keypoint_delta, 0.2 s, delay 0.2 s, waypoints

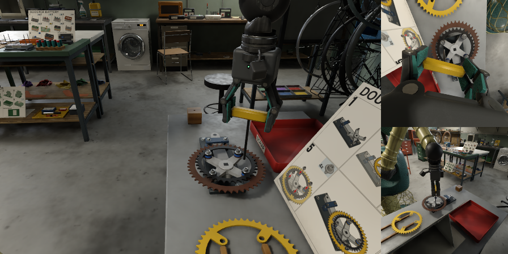R 128 241 479, 0 100 0, -89 0 47, 79. Base. Camera 1312, 0 48 87, 100 0 0

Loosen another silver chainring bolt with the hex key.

R499500510433501459568500541
